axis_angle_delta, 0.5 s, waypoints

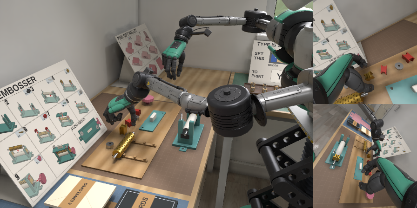R 490 -255 911, 0 0 -100, 50 87 0, 27, tips 15 26 124, 23 68 125, 7 68 125, -10 40 66, -22 39 59. L 671 -49 796, -3 -21 -98, -99 15 0, 62, tips 15 -6 125, 24 -81 125, 6 -85 125, -10 -40 66, -21 -39 60. Base. Camera 459 859 1295, 9 -90 -42, -99 -10 1

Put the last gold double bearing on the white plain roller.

right position: 0.0 0.0 0.0; gripper: 2.7; thumb: 0.0 0.0 0.0; index: 0.0 0.1 0.0; middle: 0.0 0.0 0.0; ring: 0.0 0.0 0.0; little: 0.0 0.0 0.0
left position: 0.0 0.0 -2.0; rotation: -0.40 -0.91 0.12 0.2; gripper: 3.5; thumb: 0.0 -1.6 -0.1; index: 0.0 1.2 0.0; middle: 0.0 1.6 0.0; ring: 0.0 0.0 0.1; little: 0.0 0.0 0.0
